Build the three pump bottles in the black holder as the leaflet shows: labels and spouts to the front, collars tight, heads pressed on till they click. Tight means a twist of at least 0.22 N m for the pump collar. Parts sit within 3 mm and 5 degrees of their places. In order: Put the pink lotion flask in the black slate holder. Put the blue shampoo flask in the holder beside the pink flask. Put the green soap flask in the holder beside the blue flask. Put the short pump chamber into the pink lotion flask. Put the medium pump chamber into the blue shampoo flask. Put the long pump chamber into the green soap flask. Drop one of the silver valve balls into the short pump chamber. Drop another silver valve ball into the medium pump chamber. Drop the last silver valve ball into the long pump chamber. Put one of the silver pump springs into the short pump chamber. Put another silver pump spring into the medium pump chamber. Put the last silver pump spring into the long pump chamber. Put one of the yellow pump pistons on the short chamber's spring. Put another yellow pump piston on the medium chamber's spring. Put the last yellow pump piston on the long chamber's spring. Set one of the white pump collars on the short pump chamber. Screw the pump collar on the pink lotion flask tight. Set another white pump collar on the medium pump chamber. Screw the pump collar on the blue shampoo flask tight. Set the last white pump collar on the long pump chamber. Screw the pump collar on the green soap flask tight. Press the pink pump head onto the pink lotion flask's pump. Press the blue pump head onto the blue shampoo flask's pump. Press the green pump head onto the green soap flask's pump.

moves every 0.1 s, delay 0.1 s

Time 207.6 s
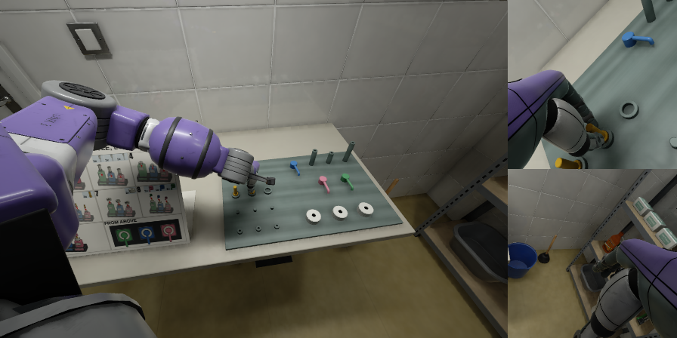C546 R636538242500600500561500580096t515488623i521606624m504606625r487607622e606529161 L499629354500600500482500402000t515463624i516441625m506456572r490459564e427546325 E537546

L500492500m500500497r500500497e499494501
L500484500m500500497r500500497e497491500
L500482500e496492499
L500485500t501493498m500500497r500499498
L500492500
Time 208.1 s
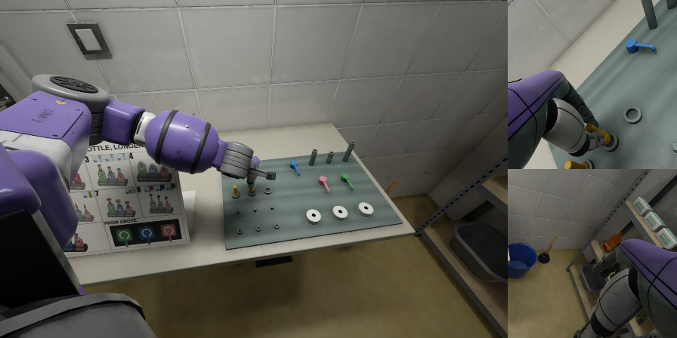C546 R636538242500600500561500580096t515488623i521606624m504606625r487607622e606529161 L499623354500600500482500402000t515463624i516442625m507456568r490459560e425543325 E537546

hold
Lm500500498r499499499
L500500500
L498498500
L490487503500498500500
L480475506500497500500
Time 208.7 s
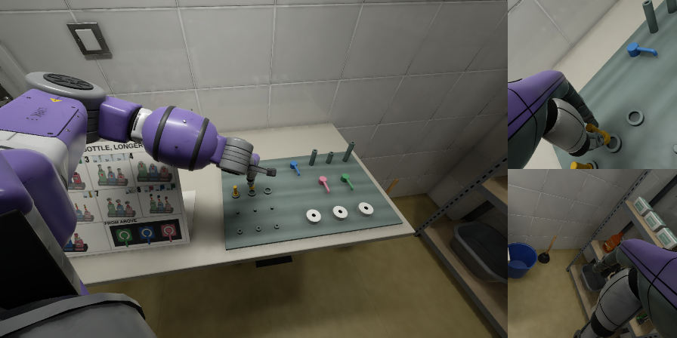C546 R636538242500600500561500580096t515488623i521606624m504606625r487607622e606529161 L499621354500600500482500402000t515463624i516442625m507456564r489458558e424542324 E537546

L470468508500495500500
L463465510500492500500
L461465510500491500500
L461464510500490500500
L461464510500490500500
